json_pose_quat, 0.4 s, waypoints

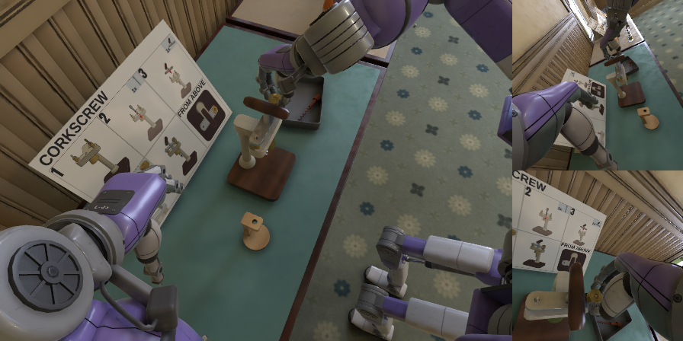R 552 -42 241, 0 1 -100, 90 -43 0, 19, tips 14 29 124, 24 63 125, 6 63 125, -10 40 61. L 545 290 329, 0 0 -100, -46 89 0, 96, tips 15 12 123, 24 -105 124, 6 -106 125, -10 -40 66. Camera 375 330 702, 25 -40 -88, -87 -48 -3
{"right": {"position": [0.552, -0.042, 0.241], "rotation": [0.003, -0.846, -0.534, -0.003], "gripper": 0.019, "thumb": [0.014, 0.029, 0.124], "index": [0.024, 0.063, 0.125], "middle": [0.006, 0.063, 0.125], "ring": [-0.010, 0.040, 0.061]}, "left": {"position": [0.545, 0.290, 0.329], "rotation": [0.000, 0.235, -0.972, 0.000], "gripper": 0.096, "thumb": [0.015, 0.012, 0.123], "index": [0.024, -0.105, 0.124], "middle": [0.006, -0.106, 0.125], "ring": [-0.010, -0.040, 0.066]}}

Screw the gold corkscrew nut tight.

{"right": {"position": [0.552, -0.041, 0.240], "rotation": [-0.002, -0.885, -0.465, -0.002], "gripper": 0.023, "thumb": [0.015, 0.028, 0.124], "index": [0.024, 0.066, 0.125], "middle": [0.006, 0.066, 0.125], "ring": [-0.010, 0.040, 0.063]}, "left": {"position": [0.545, 0.290, 0.328], "thumb": [0.015, 0.013, 0.123], "index": [0.024, -0.106, 0.125]}}
